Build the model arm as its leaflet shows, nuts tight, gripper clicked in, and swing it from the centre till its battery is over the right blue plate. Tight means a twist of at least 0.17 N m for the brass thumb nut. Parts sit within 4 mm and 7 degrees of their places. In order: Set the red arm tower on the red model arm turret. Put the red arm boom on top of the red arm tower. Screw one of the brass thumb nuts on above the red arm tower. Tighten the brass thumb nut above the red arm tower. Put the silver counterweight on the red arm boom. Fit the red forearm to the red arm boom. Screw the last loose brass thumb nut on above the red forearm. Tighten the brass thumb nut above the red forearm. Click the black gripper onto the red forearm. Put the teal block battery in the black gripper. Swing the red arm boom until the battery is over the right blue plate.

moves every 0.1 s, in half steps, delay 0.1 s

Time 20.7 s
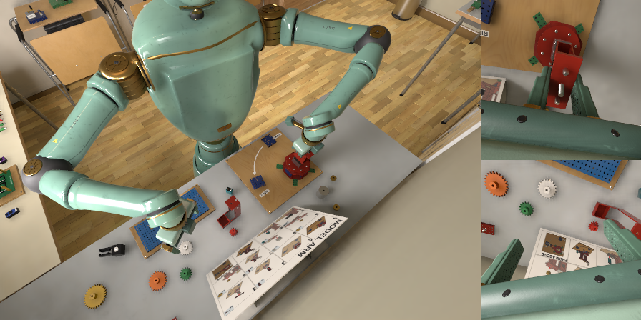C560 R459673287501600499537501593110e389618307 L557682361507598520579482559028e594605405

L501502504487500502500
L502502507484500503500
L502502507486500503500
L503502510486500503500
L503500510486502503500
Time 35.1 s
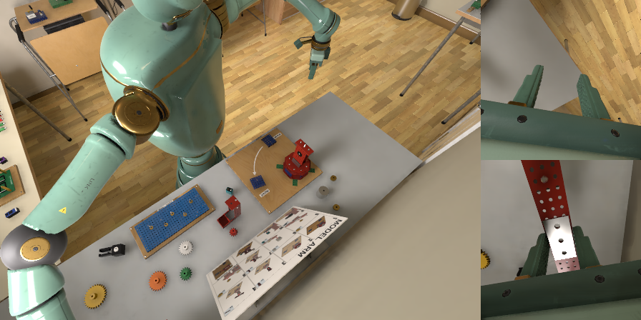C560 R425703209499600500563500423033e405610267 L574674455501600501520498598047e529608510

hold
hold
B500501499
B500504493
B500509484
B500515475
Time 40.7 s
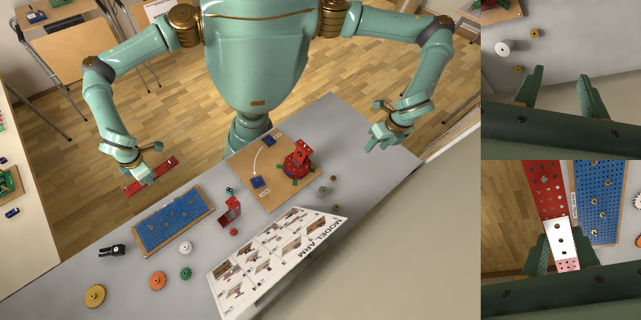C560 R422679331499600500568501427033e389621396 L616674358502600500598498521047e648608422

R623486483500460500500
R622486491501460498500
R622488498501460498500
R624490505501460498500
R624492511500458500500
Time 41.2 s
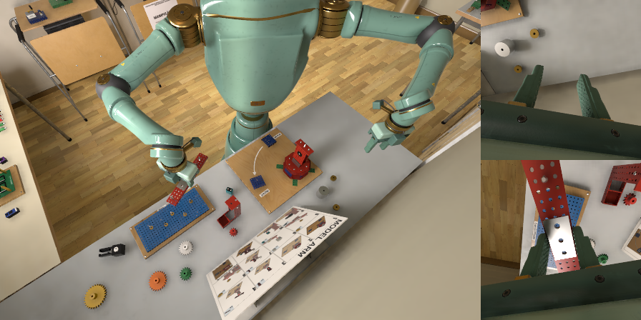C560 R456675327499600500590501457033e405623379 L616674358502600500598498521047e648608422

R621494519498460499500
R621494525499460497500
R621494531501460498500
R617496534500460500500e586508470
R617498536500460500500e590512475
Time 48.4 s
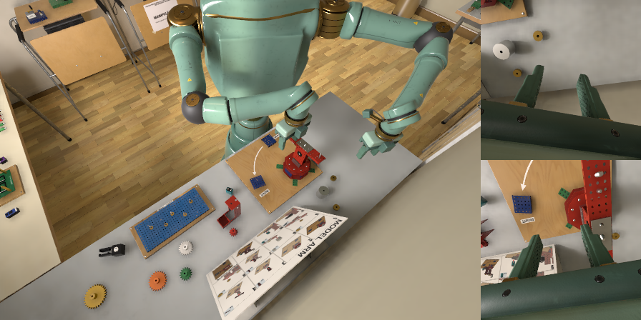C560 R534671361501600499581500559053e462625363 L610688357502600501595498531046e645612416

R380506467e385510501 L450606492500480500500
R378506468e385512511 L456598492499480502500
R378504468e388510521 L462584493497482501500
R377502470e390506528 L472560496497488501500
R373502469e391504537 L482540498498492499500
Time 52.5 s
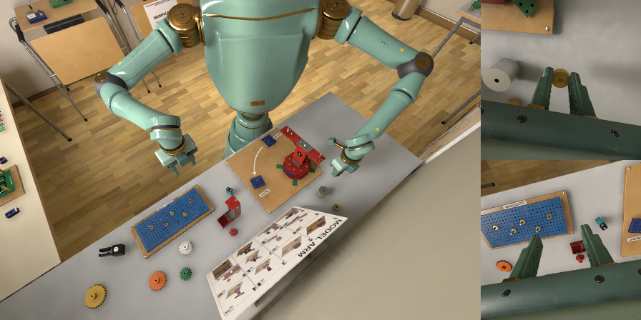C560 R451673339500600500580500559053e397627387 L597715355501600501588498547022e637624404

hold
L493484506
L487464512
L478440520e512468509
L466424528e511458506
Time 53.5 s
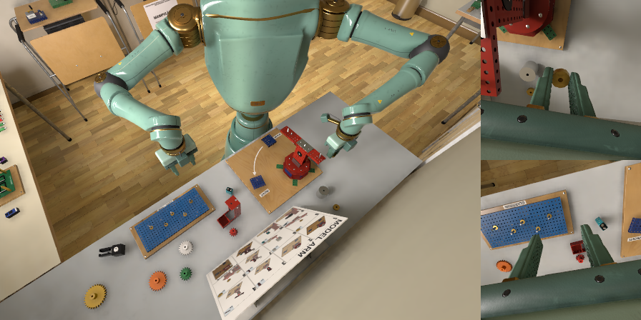C560 R451673339500600500580500559053e397628387 L582685364501600501581499558022e638608403

L419430513500470500500
L419448507500472500500
L427464501502476501500
L446480502502482501500
L468492501500490500500
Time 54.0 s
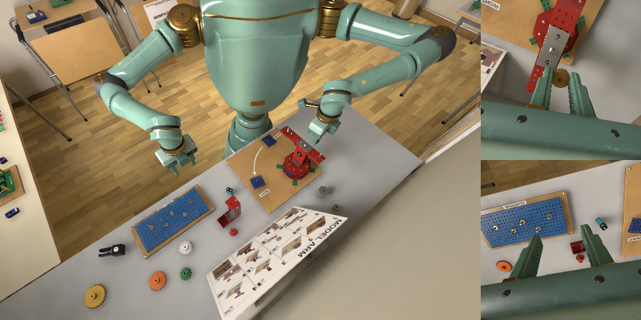C560 R451673339500600500580500559053e397628387 L561670366501600502564498577022e626597391

L485500501499496502500
L493506502499498502500
L497508503
L497510503
L499510502
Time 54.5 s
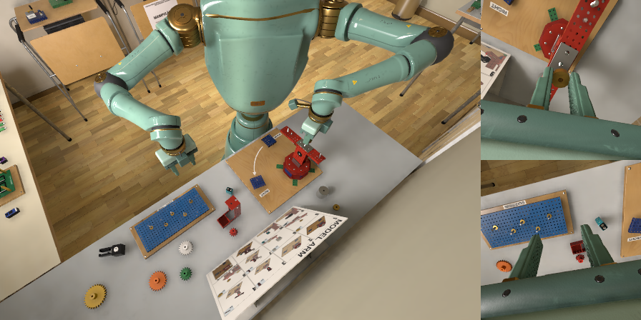C560 R451673339500600500580500559053e397628387 L558671366500600501562499579022e624597389

L502508501
L502504501
hold
L499500502
hold
hold
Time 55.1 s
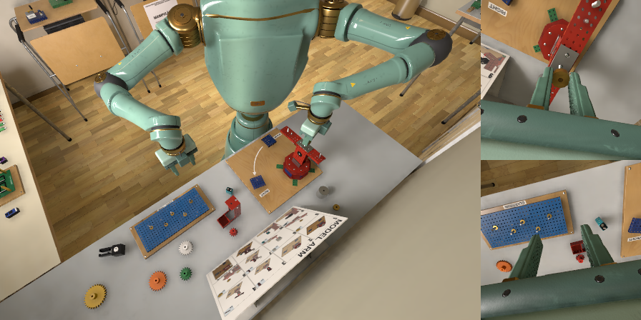C560 R451673339500600500580500559053e397628387 L558673366500600501562499579022e624598389

hold
L499500502
L497502501
L497506503
L497510503
L497514501
L499514502
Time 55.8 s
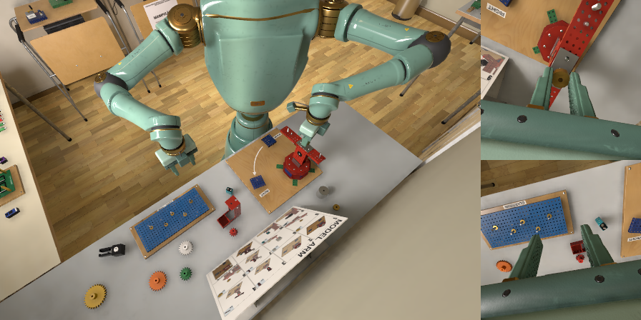C560 R451673339500600500580500559053e397628387 L557675367500600501562499579022e623600388

L499512502
L500508500
hold
hold
hold
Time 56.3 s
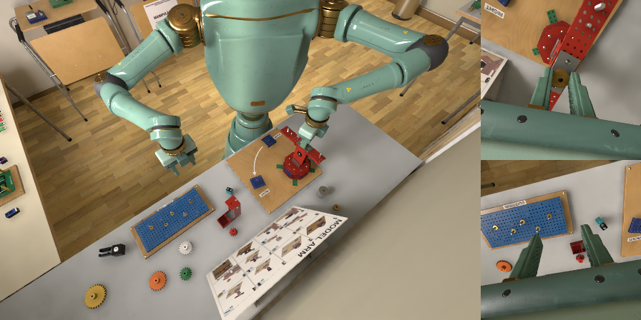C560 R451673339500600500580500559053e397628387 L557677367500600501562499579022e623601388

hold
L501502503
L501504503500504500500
L499502502500530500500
L499502502500560500500
L499502502500586500500
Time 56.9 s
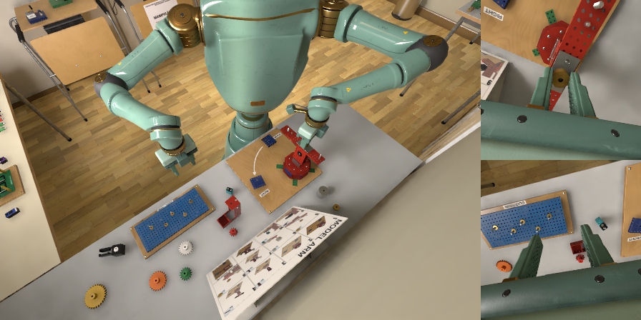C560 R451673339500600500580500559053e397628387 L557678367501600501573499568022e624603388

L501502503500602500500
L501502503500610500500
L501502503500610500500
L500502500500610500500
L500502500500610500500
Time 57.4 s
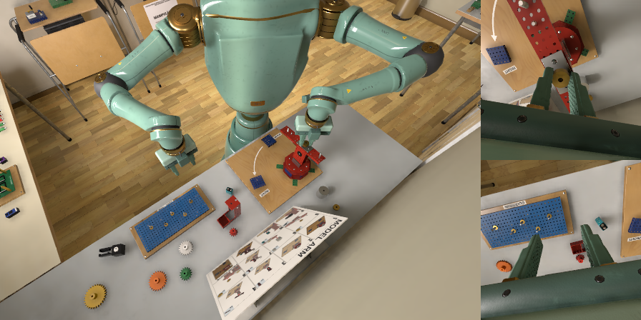C560 R451673339500600500580500559053e397628387 L558678366502600500599498488022e625607388

L500502500501612503500
L500502500501612503500
L500502500500610500500
L500502500500610500500
L500502500500610500500
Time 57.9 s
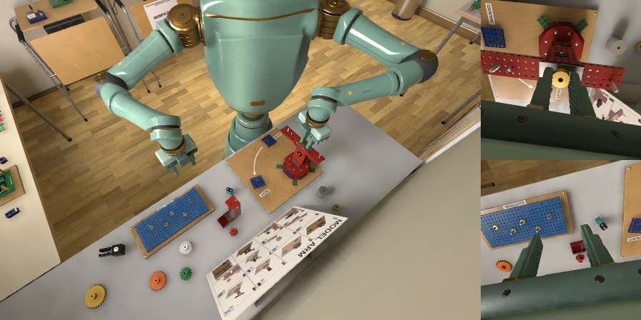C560 R451673339500600500580500559053e397628387 L558678365501600499530498405022e626614389

L500502500500610500500
L500502500500610500500e502534505
L500502500500610500500
L500502500500610500500
L499500502500610500500
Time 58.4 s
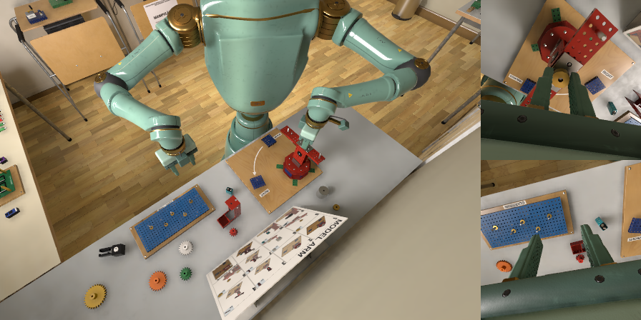C560 R451673339500600500580500559053e397628387 L558678365500600498441499419022e626620390

L499500502500610500500
L499500502502612501500
L499500502502612501500
L499500502500610500500
L497500501500610500500
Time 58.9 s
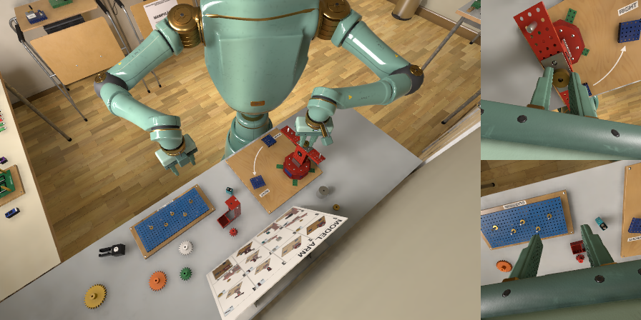C560 R451673339500600500580500559053e397628387 L557678365499600500401499511022e625626391

L497500501500610500500e493534506
L499500504500610500500
L499500504500606500500
L499500504502594501500
L499500502502576501500
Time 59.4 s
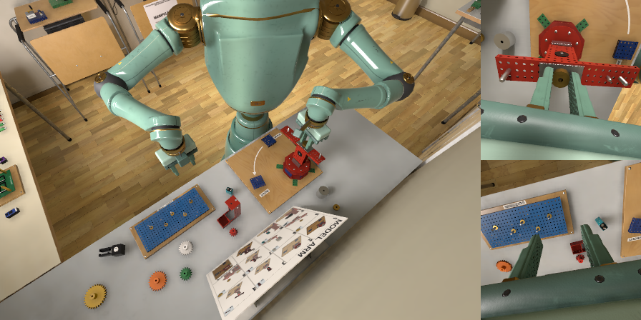C560 R451673339500600500580500559053e397627387 L557678366500600501458499591022e623634392

L499500502502544501500
hold
hold
L499500502502500501515
L499500502502500501513
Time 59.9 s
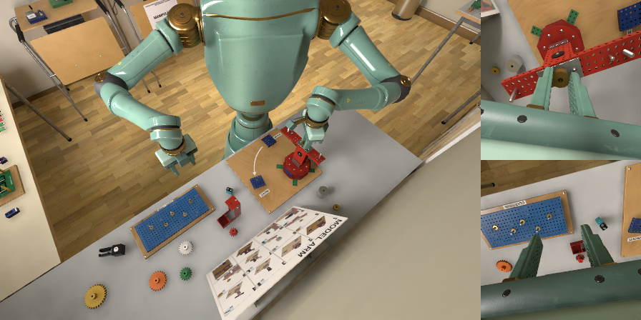C560 R451673339500600500580500559053e397627387 L557678366500600501493499600022e623636393

hold
hold
L502500501500496500500
L502498501500484500500
L502498501500466500500
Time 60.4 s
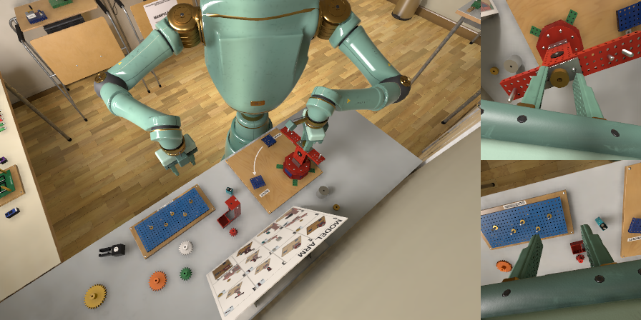C560 R451673339500600500580500559053e397627387 L557678366500600502492498600035e623636393

L502498501500434500500
L502498501500406500500e508480496
L499498502500394500500
L499498502500392500500
L500498500498392499500
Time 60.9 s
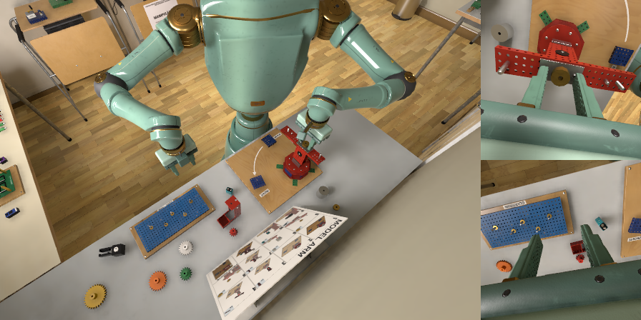C560 R451673339500600500580500559053e397628387 L557678366499600502432498573035e624632392

L500500500500392500500
L499500502500390500500
L500498500500392500500e499478496
L500498500500392500500
L500498500500392500500
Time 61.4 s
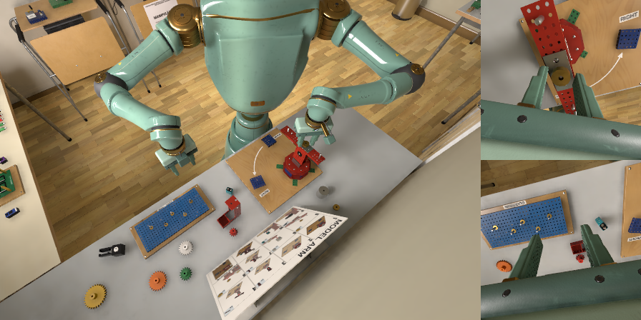C560 R451673339500600500580500559053e397628387 L557678365499600499402498479035e625624390

L500498500500392500500
L499500502500392500500
L501500503500392500500
L501498503500392500500
L499498502502392501500e499482497
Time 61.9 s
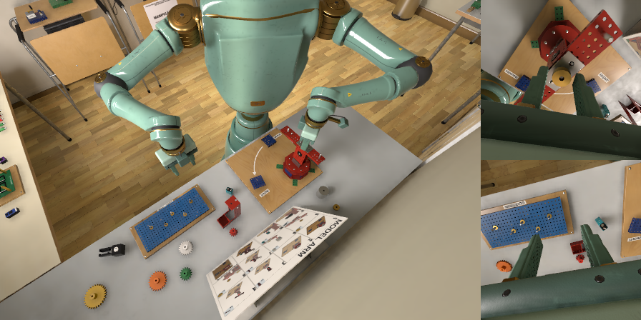C560 R451673339500600500580500559053e397628387 L557678365500600498468498405035e626617390

L499500502502392501500
L500500500500390500500
L500498500500392500500
L499498502500392500500
L499498502500392500500
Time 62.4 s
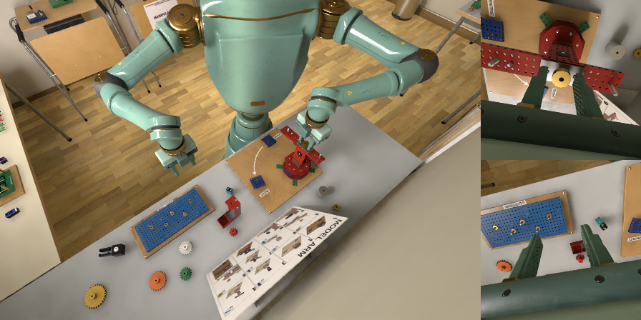C560 R451673339500600500580500559053e397628387 L558678365501600499572499431035e625610389

L499498502500392500500
L499498502500390500500
L501500503500392500500
L502500501500392500500e496486499
L500498500500392500500
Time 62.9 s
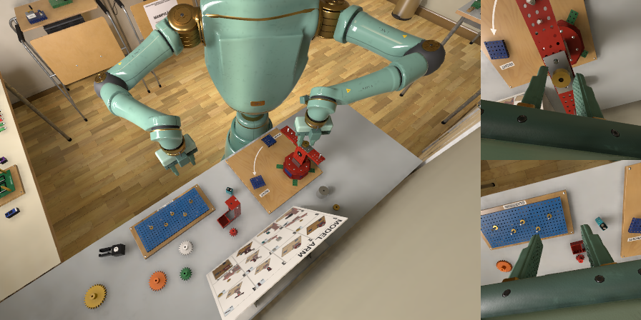C560 R451673339500600500580500559053e397628387 L558678366502600500599498516035e624604388

L500498500499400502500
L498498499499436502500
hold
hold
L502500501500500500465
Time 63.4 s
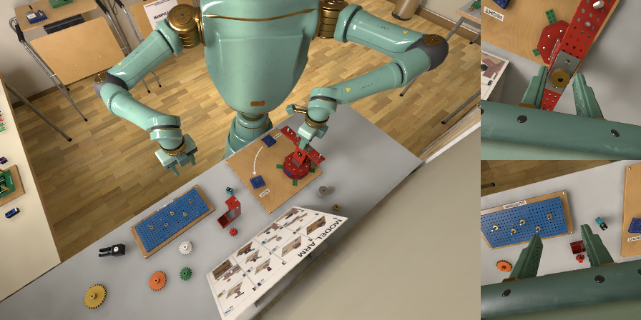C560 R451673339500600500580500559053e397628387 L557678367501600501565499576035e623601388

hold
hold
hold
L499500502500506500500
L499500502500532500500
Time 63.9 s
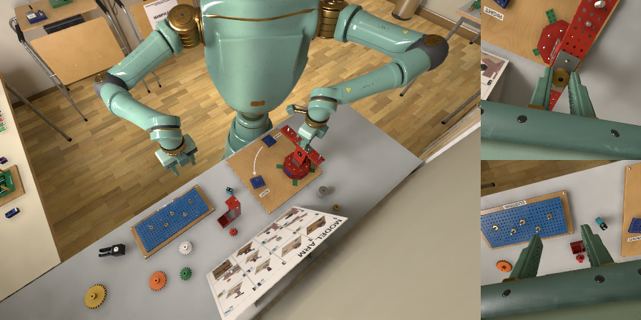C560 R451673339500600500580500559053e397628387 L557678366501600501565499576022e623601388

L499500502500562500500
L500500500500586500500
L500500500500602500500
L500500500500608500500
L500500500500608500500
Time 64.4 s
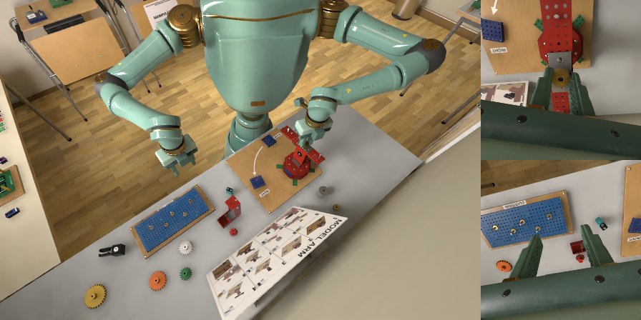C560 R451673339500600500580500559053e397628387 L558678366501600500599499513022e624606388

L499500502500610500500
L499500502500610500500
L499500502500610500500
L500500500500610500500
L498500499499610502500
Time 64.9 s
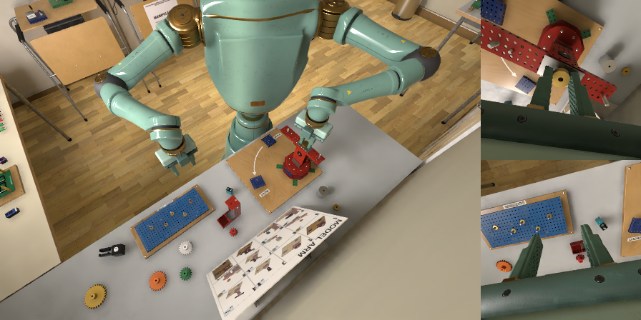C560 R451673339500600500580500559053e397628387 L558678365502600499570498428022e625611389

L497500501499610502500e502532505
L499500502500610500500
L499500502500610500500
L499500502500610500500
L500500500500610500500
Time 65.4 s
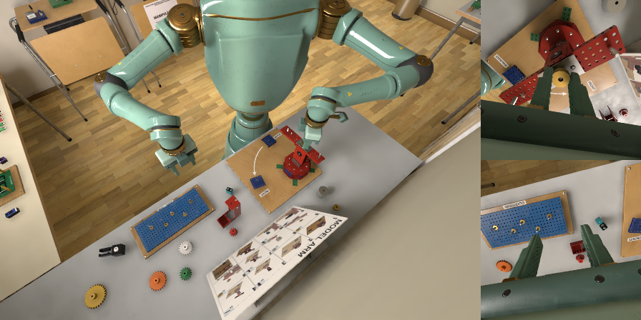C560 R451673339500600500580500559053e397628387 L557678365500600498473498404022e626618390

L500498500500610500500
L499498502500608500500
L499498502500610500500
L499498502500610500500e498530506
L499498502500610500500
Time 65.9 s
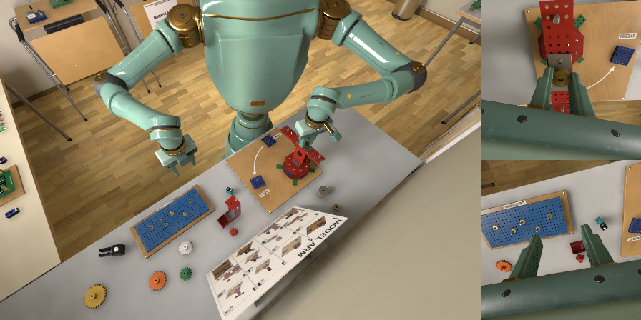C560 R451673339500600500580500559053e397628387 L557678365499600499403499474022e625623390

L499498502500610500500
L499498502502610501500
L499500502502610501500
L499500502499608502500
L499498502499608502500e495532507
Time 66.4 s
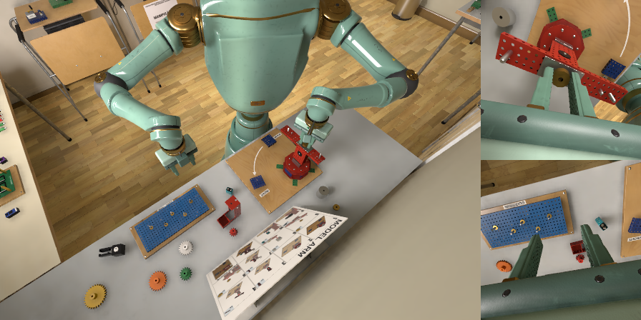C560 R451673339500600500580500559053e397627387 L557678366499600501429499571022e624631391

L499498502502594501500
L499498502502574501500
L499498502500544500500
hold
hold
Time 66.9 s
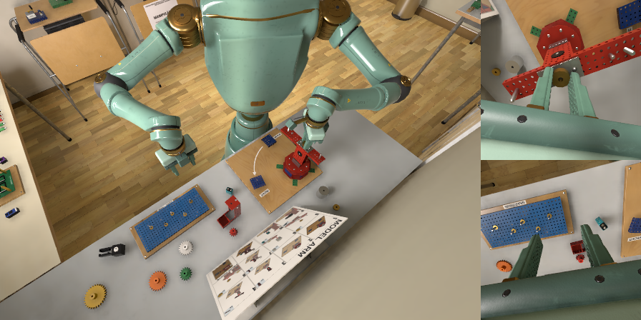C560 R451673339500600500580500559053e397628387 L557678366500600501498499600022e623637393

hold
hold
hold
L499496502
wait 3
L499498502502500501515
L499498502502500501513
hold
